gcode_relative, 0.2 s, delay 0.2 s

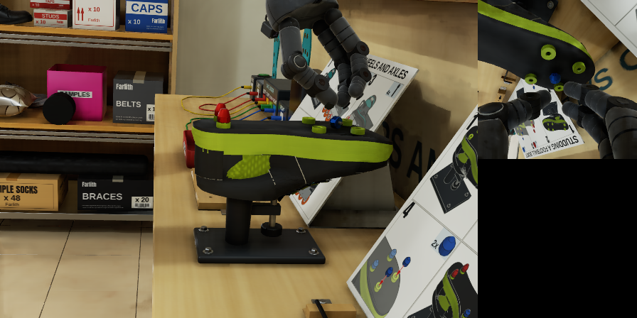R 726 -142 237, 37 -45 -81, 87 49 12, 15, tips 0 -20 176, 15 18 178, -15 18 177. Base. Camera 473 -968 359, 14 96 -26, 99 -13 7

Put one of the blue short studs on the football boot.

G91 G1 X1.8 Y-2.6 Z-2.7 A-1.4 B-2.1 C-1.4 S16.8
